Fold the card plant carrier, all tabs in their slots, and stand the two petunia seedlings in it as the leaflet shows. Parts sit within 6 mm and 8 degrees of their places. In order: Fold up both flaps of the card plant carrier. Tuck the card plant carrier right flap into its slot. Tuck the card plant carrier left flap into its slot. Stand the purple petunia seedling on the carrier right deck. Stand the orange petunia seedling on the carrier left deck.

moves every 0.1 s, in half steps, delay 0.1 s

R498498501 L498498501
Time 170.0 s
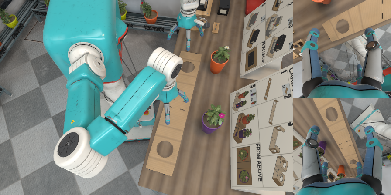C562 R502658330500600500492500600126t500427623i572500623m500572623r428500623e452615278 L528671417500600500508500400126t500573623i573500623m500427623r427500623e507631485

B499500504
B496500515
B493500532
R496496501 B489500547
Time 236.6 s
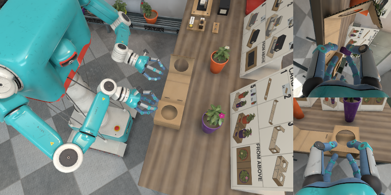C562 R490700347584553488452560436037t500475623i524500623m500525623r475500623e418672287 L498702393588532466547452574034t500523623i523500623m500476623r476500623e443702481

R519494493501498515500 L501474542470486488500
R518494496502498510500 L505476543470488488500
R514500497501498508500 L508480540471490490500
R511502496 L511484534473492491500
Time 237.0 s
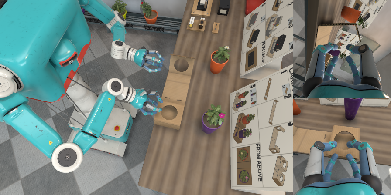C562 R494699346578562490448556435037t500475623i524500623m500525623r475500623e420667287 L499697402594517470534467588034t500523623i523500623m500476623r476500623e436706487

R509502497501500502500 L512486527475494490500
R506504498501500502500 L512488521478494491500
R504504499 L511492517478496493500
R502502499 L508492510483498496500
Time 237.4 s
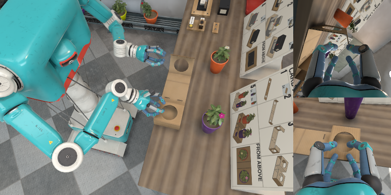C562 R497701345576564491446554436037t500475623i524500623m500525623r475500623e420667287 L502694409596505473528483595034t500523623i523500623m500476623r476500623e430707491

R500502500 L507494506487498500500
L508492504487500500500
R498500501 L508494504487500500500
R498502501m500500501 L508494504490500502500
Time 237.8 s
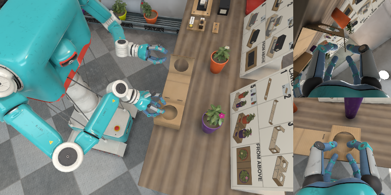C562 R497702345576564491446554435037t500475623i524500623m500525623r475500623e420667287 L504693410596501473527494596034t500523623i523500623m500476623r476500623e429708491

L508496504490500502500
L505496502
hold
Rm500502501r498500501
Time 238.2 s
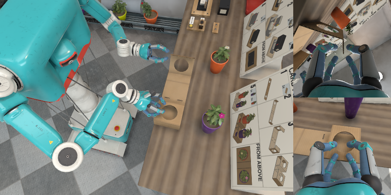C562 R497702345576564491446554435035t500475623i524500623m500523623r476500623e420667287 L506693411596500473527501596034t500523623i523500623m500476623r476500623e428708491

hold
Rm500503501
hold
Rr497500501 L501498502498500501500
L506500504
Rm500504501 L509502507498500501500
L513500506
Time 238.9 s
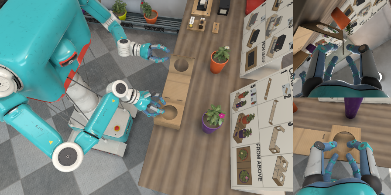C562 R497702345576564491446554435035t500475623i524500623m500523623r476500623e420667287 L507693411596500473527502596034t500523623i523500623m500476623r476500623e428708491

R498502501 L514498503498500501500
Rr496500501 L515496499
Rm500505501 L514496497
L516496496
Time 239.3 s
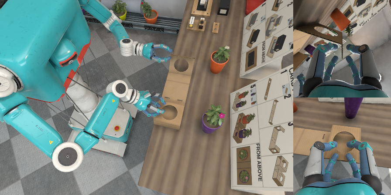C562 R497702345576564491446554435035t500475623i524500623m500524623r476500623e420667287 L510694412596500473527503596034t500523623i523500623m500476623r476500623e430707491

L512496498
Rr495500501
Rm500506502
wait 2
Rr495500502 Lt500494500i494500500m500506500r505500500
Rm500506502
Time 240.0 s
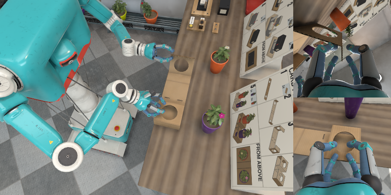C562 R497702345576564491446554435036t500475623i524500623m500524623r476500623e420667287 L512694411596500473527503596034t500523623i523500623m500476623r476500623e431707490

Rm500507502 Lt500494500i494500500m500506500r505500500
Lt500494500i494500500m500506500r506500500
Rr494500501 Lt500494500i494500500m500506500r505500500
Lt500494500i494500500m500506500r506500500
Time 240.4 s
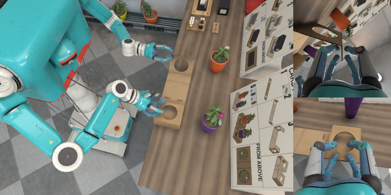C562 R497702345576564491446554435036t500475623i524500623m500524623r476500623e420667287 L512694411596500473527503596020t500516623i517500624m500482624r482500623e431707490

Lt500494499i494500499m500506499r506500499
Rm500507502 Lt500494499i494500499m500507499r506500499
Lt500495500i494500500m500506500r506500500
Lt500501500i499500500m500504500
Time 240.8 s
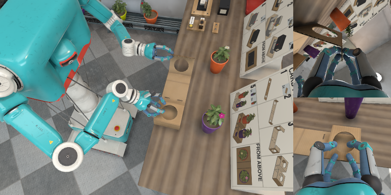C562 R497702345576564491446554435036t500475623i524500623m500524623r475500623e420667287 L512694411596500473527503596007t500509623i511500624m500489623r489500623e431707490

Rm500508502r495500502 Lt500498499i497500499m500503499r501500500
Lt500485490i479500486m500520486r518500487
Lt500474481i465500470m500534470r533500471
Lt500468472i459500455m500540456r539500457
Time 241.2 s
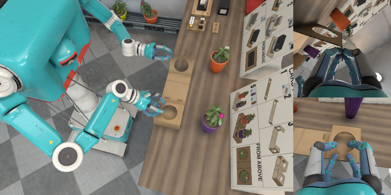C562 R497702345576564491446554435036t500475623i524500623m500524623r475500623e420667288 L512694411596500473527503596002t500507623i508500623m500492623r492500622e431707490

Lt500470473i461500457m500539458r538500459
L499496496504500499500
L498492488511500496500t500471474i461500457
L496490482519498495500
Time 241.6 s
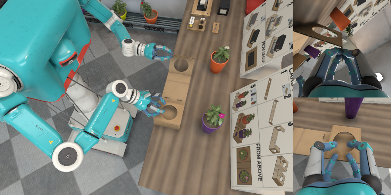C562 R497702345576564491446554435036t500475623i524500623m500525623r475500623e420667287 L512693411596500473527500596000t500506622i508500623m500493622r493500622e431707490

L494488483521498494500e522492490
L493486481523500493500
L494486479525500493500
Rm500508501 L493488477525500493500
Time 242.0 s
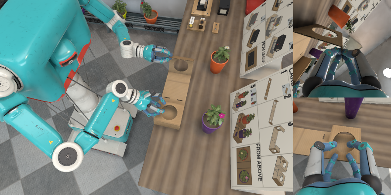C562 R497702345576564491446554435037t500475623i524500623m500525623r475500623e420667287 L510692406596500473527483595000t500506622i508500623m500493622r493500622e436705488

L493488477527498492500
L495490476529498491500
L495490474531500491500
Rr494500501 L492492473531500491500
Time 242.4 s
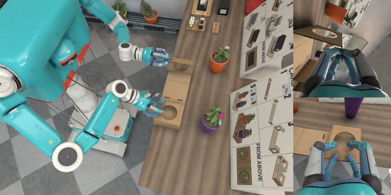C562 R497701345576564491447554435038t500475623i524500623m500526623r476500623e420667287 L509690401596500474524462589000t500506622i508500623m500493622r493500622e440704484

Rm500506502 L492494473531500491500
L491496471531500491500
Rr493500502 L491498471533500492500
L493498469535500491500
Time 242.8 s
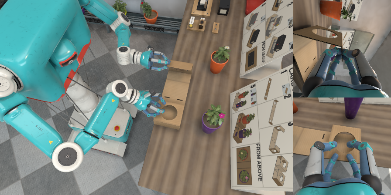C562 R497701345576564491446554435038t500475623i524500623m500526623r476500623e420667287 L507690395596500473522441578000t500506622i508500623m500493622r493500622e443702480

L493500469534500489500
R498508501m500505502 L491502469534500489500
Rr492500502 L491504471534500489500
L491506471535500491500e519486476
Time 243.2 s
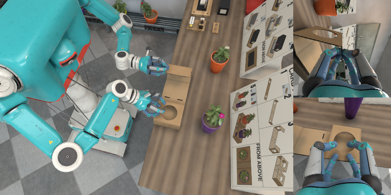C562 R497701345576564490446554435038t500475623i524500623m500526623r476500623e420667287 L505691389596500473516421559000t500506622i508500623m500493622r493500622e447700475

L493506470535500491500
L494508472534500489500
Rm500504501 L492510473536500489500
Rr491500503 L492510473537500490500
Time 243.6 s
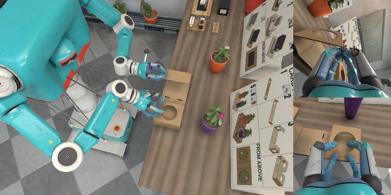C562 R497701345576564490446554435038t500475623i524500623m500526623r476500623e420667287 L504693383596500474510407536000t500506622i508500623m500493622r493500622e450698470

L493512475535500491500
Rm500503501 L493512477534500489500
L492514479534500489500
Rr490500502 L493516481535500491500
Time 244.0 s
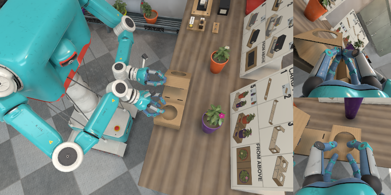C562 R497701345576564490446554435038t500475623i524500623m500526623r476500623e420667287 L502697377597500474502401510000t500506622i508500623m500493622r493500622e452696464

L493516481535500491500
L494516483533500492500
L494516485533502490500
L494518485533502490500
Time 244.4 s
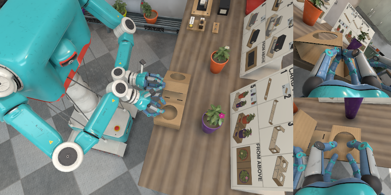C562 R497701345576564491446554436037t500475623i524500623m500525623r475500623e420667287 L501701374597500474496401484000t500506622i508500623m500493622r493500622e453695460

L496518484531500493500
L497516486530500493500
Rr491500502 L497514491529500491500
L495516491529500491500
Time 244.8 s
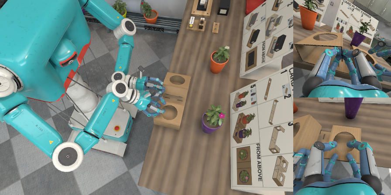C562 R497702345576564491446555436037t500475623i524500623m500525623r475500623e420667288 L501705371597500474490408462000t500506622i508500623m500493622r493500622e453694456

L497516491528500494500
L497514493526502495500
L498512494523502493500e507490491
Rr492500502 L498514494523500493500
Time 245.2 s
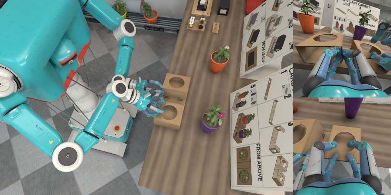C562 R497702345576564491446555436037t500475623i524500623m500525623r475500623e420667287 L500709370596500474485418445000t500506622i508500623m500493622r493500622e454693454

L499512496521500494500
Rm500503501 L497508497516500496500
hold
hold
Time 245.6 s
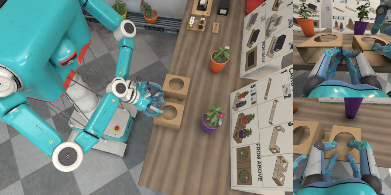C562 R497702345576564491446554436037t500475623i524500623m500525623r475500623e420667287 L500712369597500474482426435000t500506622i508500623m500493622r493500622e454692452

L500496500502502499500
hold
Lt500472475i461501457r538501458
L500498500500500500500
Rr493500502 L499498498
